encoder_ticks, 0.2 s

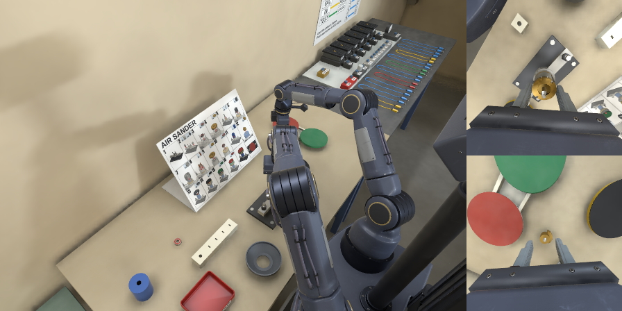R joints 18 44 3 60 -23 72 -50, 579 -405 62, 0 0 -100, -65 76 0, 46. L joints -42 46 6 81 -19 69 3, 405 -116 122, 0 0 -100, 80 59 0, 49. Torso joints 480. Base. Camera 89 508 969, 44 -54 -72, -77 -63 -1
2253,2551,2084,2726,1789,2864,1480,46,1569,2572,2117,2971,1832,2833,2077,49,480,0,0,2048

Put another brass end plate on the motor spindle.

2253,2551,2084,2726,1789,2864,1480,46,1570,2573,2116,2968,1832,2835,2077,64,480,0,0,2048
